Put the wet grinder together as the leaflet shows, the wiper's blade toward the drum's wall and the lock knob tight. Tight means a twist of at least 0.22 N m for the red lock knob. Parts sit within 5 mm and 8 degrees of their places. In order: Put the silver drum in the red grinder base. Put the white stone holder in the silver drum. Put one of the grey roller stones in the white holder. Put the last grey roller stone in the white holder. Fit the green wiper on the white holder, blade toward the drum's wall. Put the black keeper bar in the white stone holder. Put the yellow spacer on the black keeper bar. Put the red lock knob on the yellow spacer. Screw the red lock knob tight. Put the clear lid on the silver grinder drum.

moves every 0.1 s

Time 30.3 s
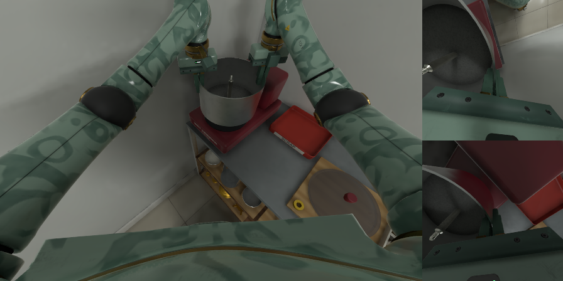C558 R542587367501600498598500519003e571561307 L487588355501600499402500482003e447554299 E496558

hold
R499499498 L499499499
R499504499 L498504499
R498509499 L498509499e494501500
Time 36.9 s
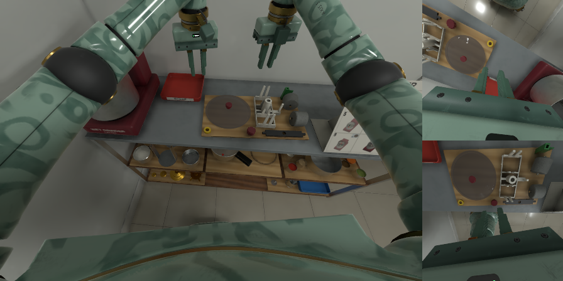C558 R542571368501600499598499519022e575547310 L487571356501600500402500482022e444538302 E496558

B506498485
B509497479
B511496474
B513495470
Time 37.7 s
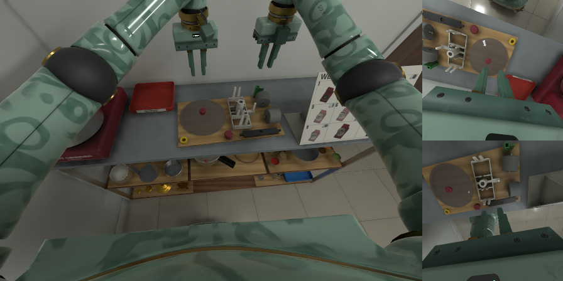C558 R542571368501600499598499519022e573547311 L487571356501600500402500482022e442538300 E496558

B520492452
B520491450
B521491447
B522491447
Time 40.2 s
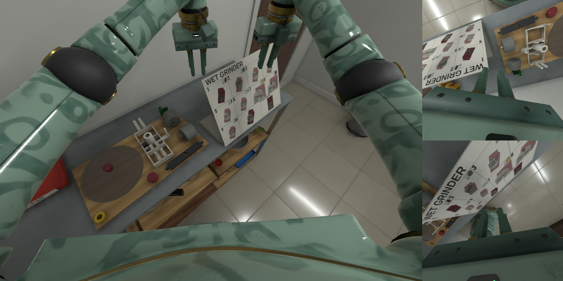C558 R542571368501600499598499519022e575547310 L487571356501600500402500482022e444538302 E496558

E536492
E569485
E601478
E627472
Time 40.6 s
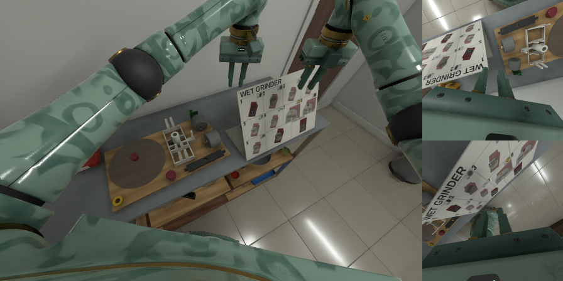C554 R581572347501600499599499488022e595548283 L525573353500600500401500513022e468540315 E513554

E644469
E648468
E640470
E621474
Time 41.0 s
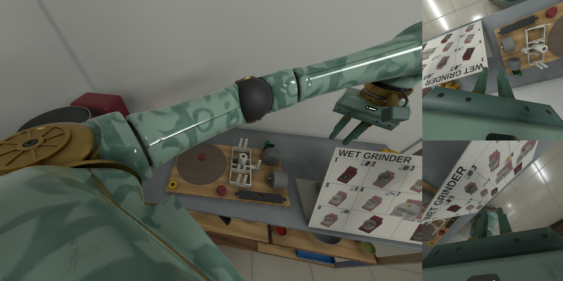C546 R634575275500600499574499432022e608551214 L592575312500600499427500568022e524542315 E549546

E592480
E557488
hold
hold
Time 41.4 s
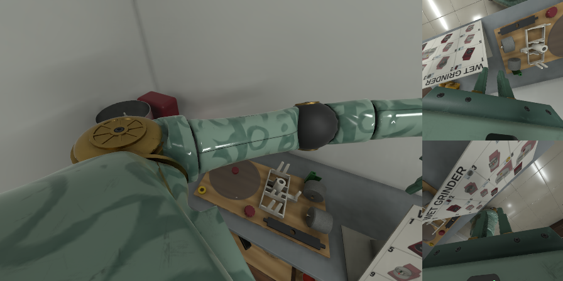C543 R642576239500600499554499416022e601552187 L611577285500600499447500584022e545544305 E564543

hold
hold
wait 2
R499503497 L496502503500502500533
R499507492 L491505508500505500500e494505517
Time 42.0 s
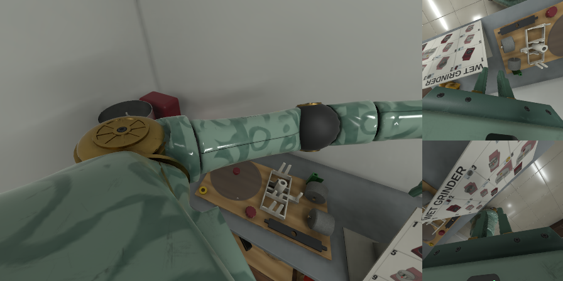C543 R642577238500600499554499416022e601553186 L610577285500600499448500585024e545544306 E564543

R498513485 L482513515500509500500e488511530
R496518479 L475519521500513500500e481515539
R494523475 L469525526500517500500e476520542
R493525471 L466529529500519501500
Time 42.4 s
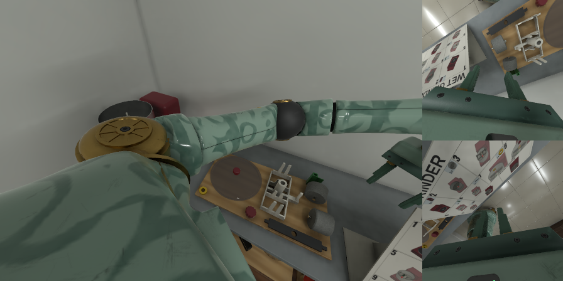C543 R641585229500600499554499416022e600561177 L601585293501600500465500594055e537551321 E564543

R493526469 L465530530500521501500
R494527468 L465529530500523500500
R493529468 L464529530500525500500
R492529468 L464528530500526501500e463525525
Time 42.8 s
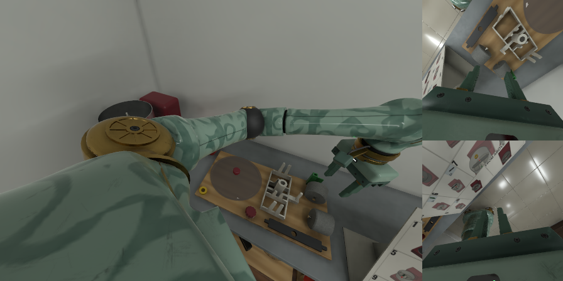C543 R638597216500600499554499416022e596572164 L586598306501600500498500600055e522564335 E564543

R493528469 L464529531500527501500
R494527470 L465529531500527501500
R494525472 L469530528500525501500
R494521475 L475530523500521500500
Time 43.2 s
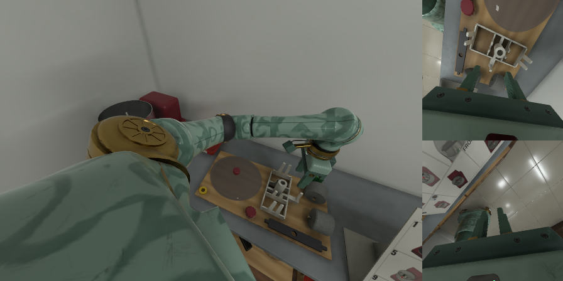C543 R636609203500600499554500416022e589582154 L571610319500600499536501593055e506575342 E564543

R496518479 L483530517501513500500e476527496
R497514484 L490527510501505500500e485522492
R498509489 L496520504e492515493
R499505493e494507500 L498512501e497509495
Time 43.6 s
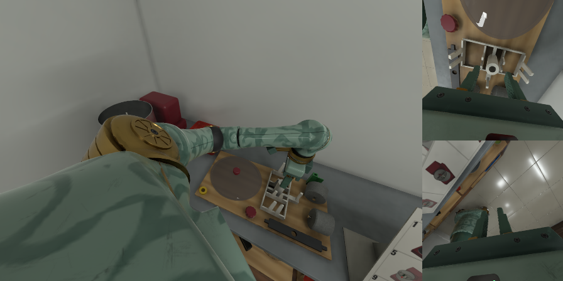C543 R634615195500600499554500416022e584586149 L566622324501600499548500588055e498585340 E564543

R499503496 L499506500
hold
hold
hold
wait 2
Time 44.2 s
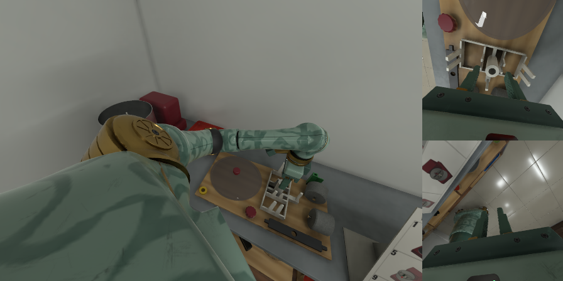C543 R634616194500600499554499416022e583588150 L566623324501600500547500588055e497586339 E564543

hold
L500504499
L501509499500500501500
L501513499
L501514499
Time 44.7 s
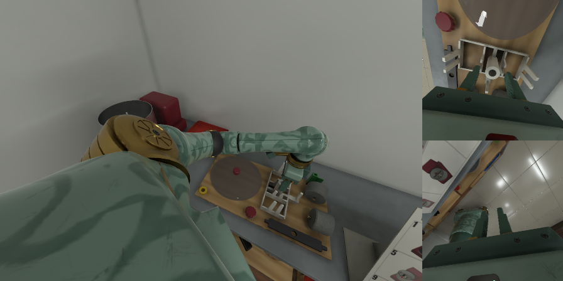C543 R634616194500600499554499416022e583588150 L566627323499600499547501588055e498588337 E564543

L500512500
L500508500
L500503500
hold
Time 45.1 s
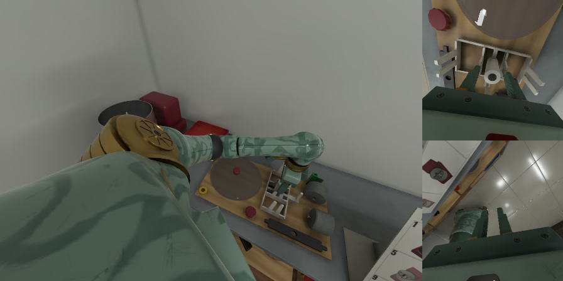C543 R634616194500600499554499416022e583588150 L567631323500600500547501588055e497590336 E564543

hold
L499500500500500500460
L500500500500500500460
L500500500500500500460
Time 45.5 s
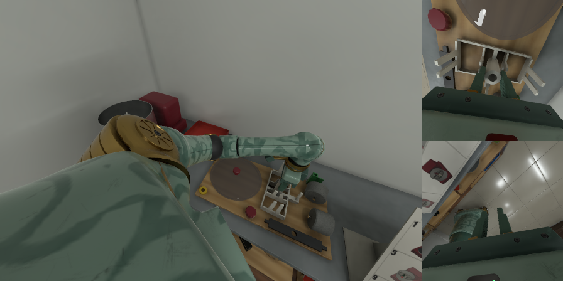C543 R634616194500600499554499416022e583588150 L567631323500600500547501588031e497590336 E564543

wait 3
L499493499
L499484499
L500470500
L500458500
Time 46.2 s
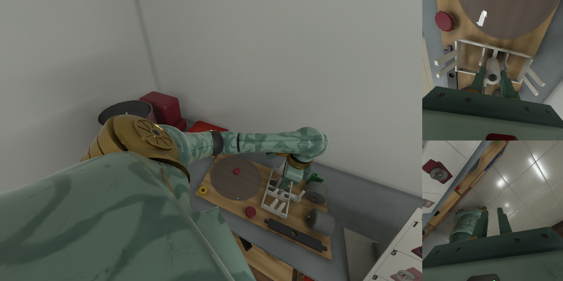C543 R634616194500600499554499416022e583588150 L567624323500600500547501588031e498586338 E564543

L499449501e508467519
L495446502499501500500e505459522
L484451506499504500500e492457525
L471458511500508500500
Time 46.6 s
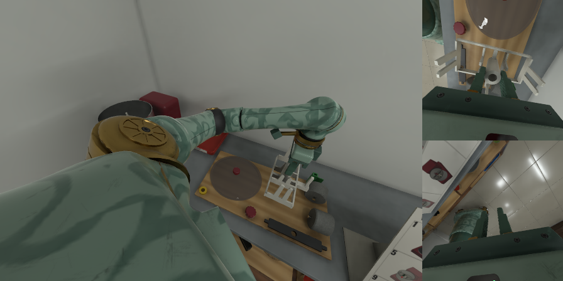C543 R634616194500600499554499416022e583588150 L563603324500600499550501587031e498569348 E564543

L460471516500512500500e464472523
L453480521500513500500e453477520
L451484522500513501500
L450484521500513501500
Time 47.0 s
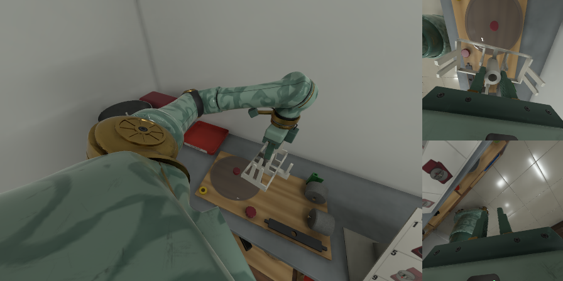C543 R634616194500600499554499416022e583588150 L545593332500600500565500576031e480559356 E564543

L449485520500514500500
L448486520500514500500
L448486520500514501500
L448485520500513501500
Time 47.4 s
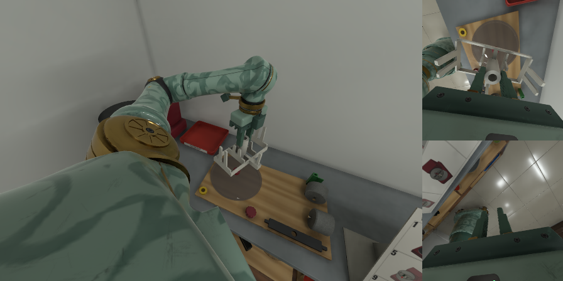C543 R634616194500600499554499416022e583588150 L523587341500600499579500561031e454549357 E564543

L450484520500513501500
L451483520500514500500
L451483521500514500500
L451483522501513500500
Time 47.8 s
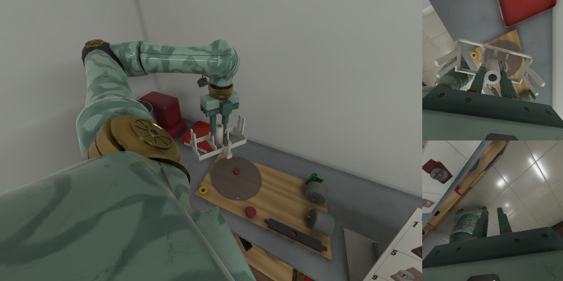C543 R634616194500600499554499416022e583588150 L502581349500600499590501544031e429525345 E564543

L449483522501513500500
L448484522500514501500
L449484522500514501500e470497467
L451485521501514501500e474503471
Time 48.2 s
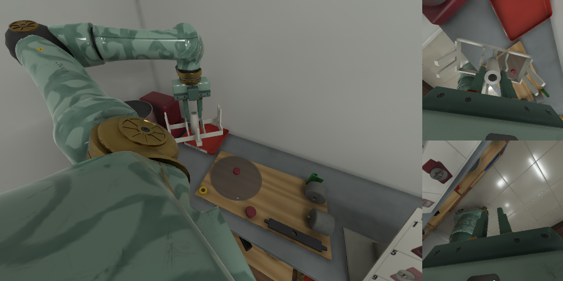C543 R634616194500600499554499416022e583588150 L480574358500600499597500525031e413518329 E564543

L451488521501513501500e479506475
L451491522500513501500
L450494522500514501500
L450496521501514501500
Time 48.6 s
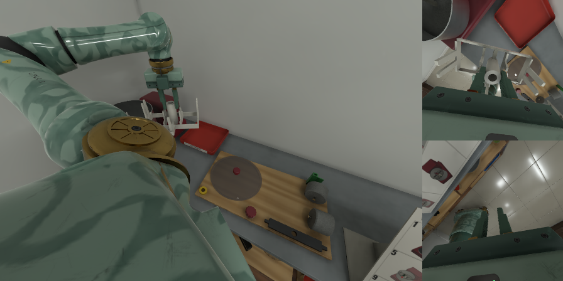C543 R634616194500600499554499416022e583588150 L458570367500600499600500505031e405521318 E564543

L450498521501514501500
L450500522500513501500e492518493
L450500522500513501500
L449500523501514501500
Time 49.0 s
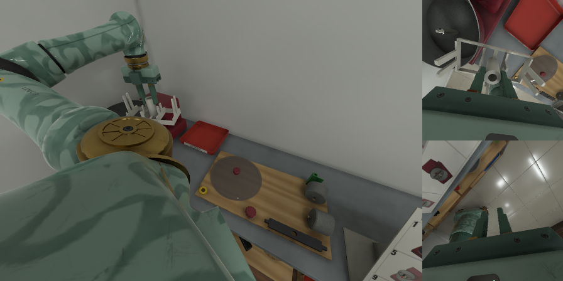C543 R634616194500600499554499416022e583588150 L437570376500600499599500485031e401528314 E564543

L449501522501514501500
L450502521500513501500
L452502521500513501500
L455502520501512501500e506518513
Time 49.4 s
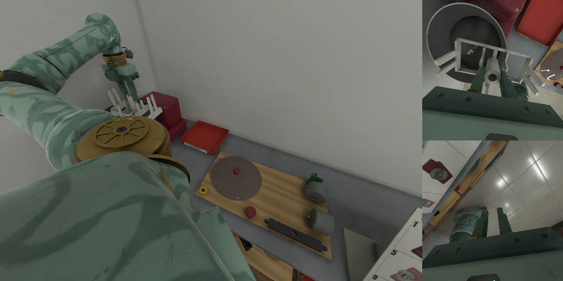C543 R634616194500600499554499416022e583588150 L415572385501600499594499465031e401535316 E564543

L462501517501510502500
L471500514501508502500
L481498509500506501500
L490498505500503501500
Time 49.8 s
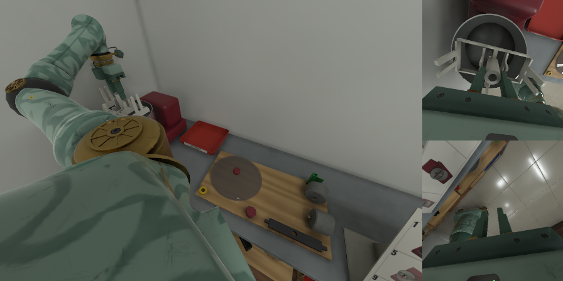C543 R634616194500600499554499416022e583588150 L401573390501600500589499454031e404539322 E564543

L495498503
hold
hold
hold
hold
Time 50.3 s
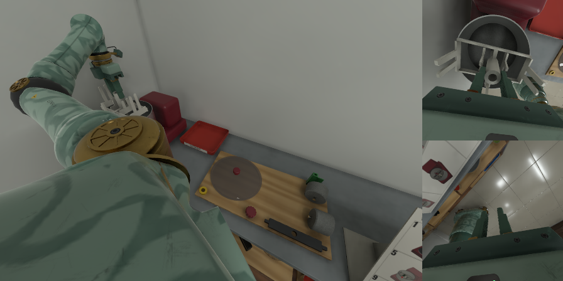C543 R634616194500600499554499416022e583588150 L400572391500600500588500453031e405539322 E564543

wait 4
L500498500
hold
hold
hold
L501505500
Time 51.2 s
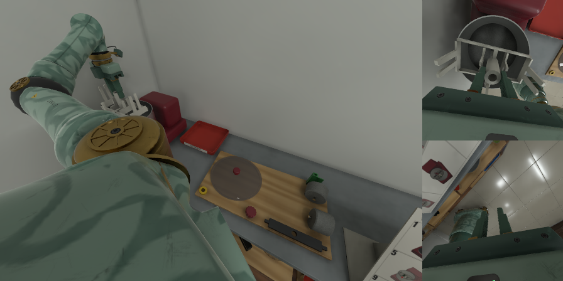C543 R634616194500600499554499416022e583588150 L400572391500600500588500453031e405539323 E564543

L501512500500501500500
L501520500
L500526500
L500529500
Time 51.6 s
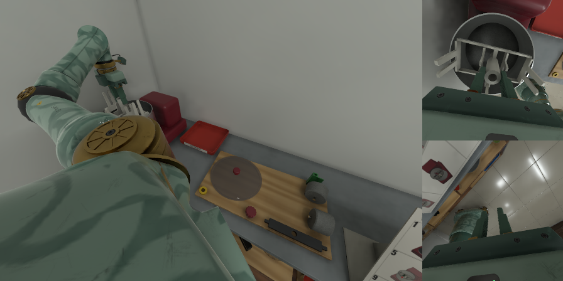C543 R634616194500600499554499416022e583588150 L400581392499600500588501453032e405545322 E564543

L500529500e501522497
L500530499e501523497
Re500500500 L500529499e501522496
L500526499
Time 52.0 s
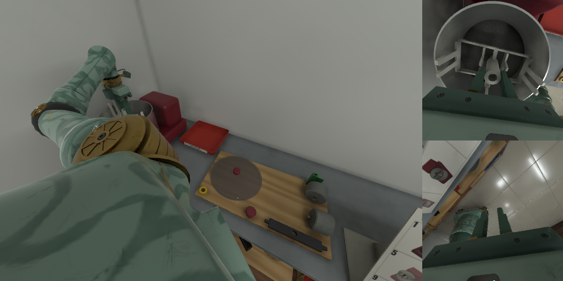C543 R634616194500600499554499416022e583588150 L400594391499600500588500453031e405554321 E564543

L500522500
L500517501
L501511501
L501508501
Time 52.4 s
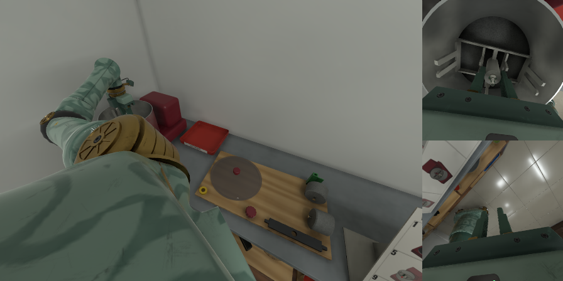C543 R634616194500600499554499416022e583588150 L400602392499600500588500453031e406559321 E564543

L501506501
L500503501
hold
hold
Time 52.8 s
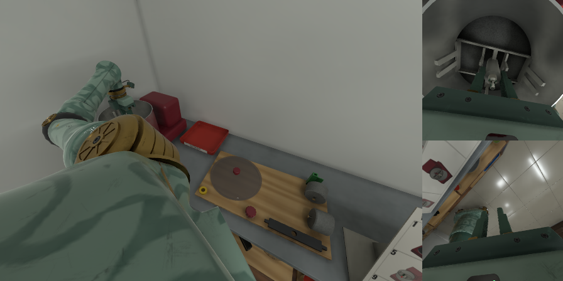C543 R634616194500600499554499416022e583588150 L400604392500600500588500453031e406560321 E564543

hold
L500500500
hold
hold
hold
L500499500
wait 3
L500500500500500500519
hold
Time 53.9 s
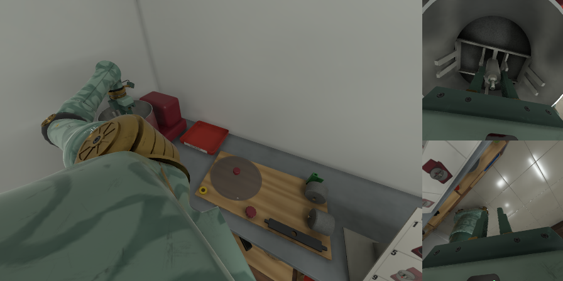C543 R634616194500600499554499416022e583588150 L400604392500600500588500453049e406560320 E564543

hold
hold
L500498500
L500493500
L500485500
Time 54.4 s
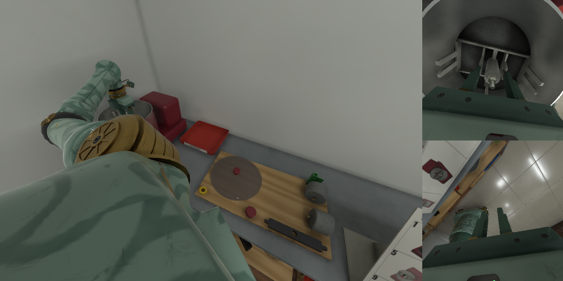C543 R634616194500600499554499416022e583588150 L400603392500600500588500453050e406559320 E564543

L499471500
L502460499
L513458495
L525465490
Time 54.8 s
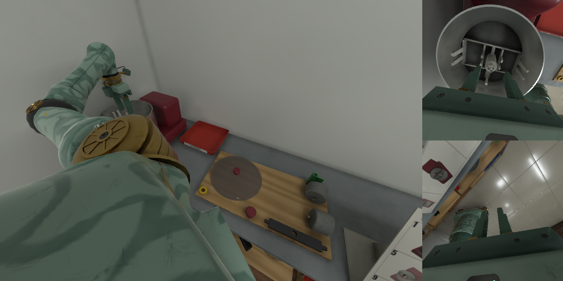C543 R634616194500600499554499416022e583588150 L403588391500600500588501453050e404550320 E564543

L539479485500501500500e493486491
L548493481
L552499480499501499500
L554500480499501499500
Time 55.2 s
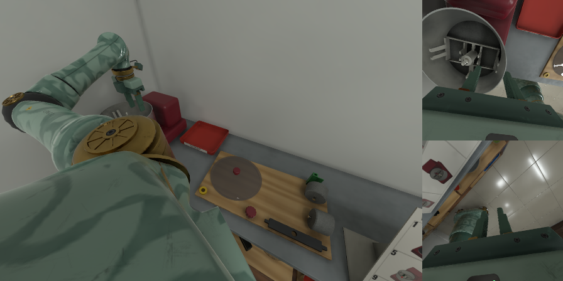C543 R634616194500600499554499416022e583588150 L422582384499600501587501451050e401544316 E564543

L555502480499502499500
L554504479499502499540e503496506
L553504480499501499540e506497511
L553505480500501499540e507496512
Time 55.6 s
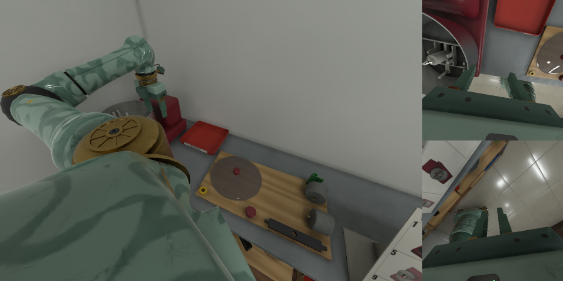C543 R634616194500600499554499416022e583588150 L445584376499600500586501450086e402542319 E564543

L553509480e511497517
L552512480499501499500e514499521
L551513480499502499500e516498523
L550512480e519498525
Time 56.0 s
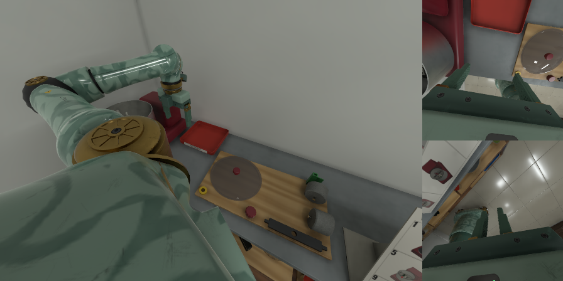C543 R634616194500600499554499416022e583588150 L467588368499600500585501448095e408540327 E564543

L551511481500501499500e524499528
L551511481500501500500e530499531
L551513481500502500500e533499531
L551513481e536500530
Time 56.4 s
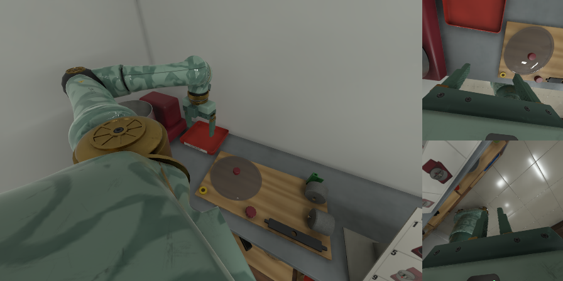C543 R634616194500600499554499416022e583588150 L490593360498600500584502446095e420539340 E564543

L550513480500501499500e540503529
L551514480500501499500
L552514482500502499500
L553514483
